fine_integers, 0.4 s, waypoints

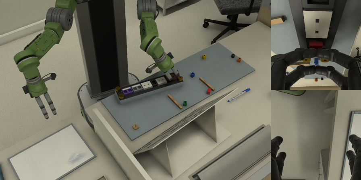R 407 -428 92, 0 0 -100, 97 25 0, 126, tips 18 -74 147, 18 74 147, -18 74 147, -18 -74 147. L 449 182 76, 0 47 -88, -100 1 0, 0, tips 18 7 130, 18 -5 130, -18 -6 131, -18 6 131. Base. Camera 1370 -361 1129, -63 24 -74, 37 93 -2
40716,-42811,9191,19172,24873,41,12610,1842,-7385,14667,1842,7368,14672,-1842,7369,14672,-1842,-7367,14672,44906,18223,7592,-19381,19556,4916,0,1831,662,12983,1842,-517,13001,-1842,-556,13094,-1842,577,13088,0,0,0

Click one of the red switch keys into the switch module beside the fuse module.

40727,-42795,9193,19174,24874,30,12610,1842,-7381,14669,1842,7362,14675,-1842,7362,14675,-1842,-7362,14675,44986,18237,7085,-19382,19554,4917,0,1830,295,12785,1842,46,12715,-1842,238,12654,-1842,-242,12651,2,0,1
